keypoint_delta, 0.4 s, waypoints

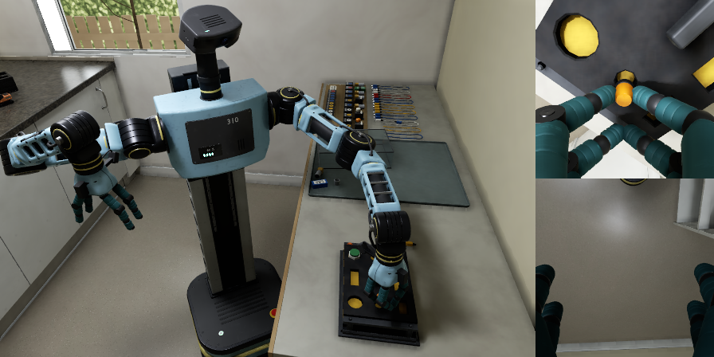R -399 562 672, 0 100 0, 97 0 -24, 112, tips 19 -66 131, 19 66 131, -19 66 131, -19 -66 131. L 245 786 584, 5 99 -9, 84 1 55, 10, tips 19 12 130, 19 -14 131, -19 -7 128, -19 5 128. Base. Camera 881, -3 58 82, 100 5 0

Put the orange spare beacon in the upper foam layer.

R500500500t500500500i500500500m500500500r500500500 L502506502490500492506500503t500490496i500517492m500507496r500492496 B500500500
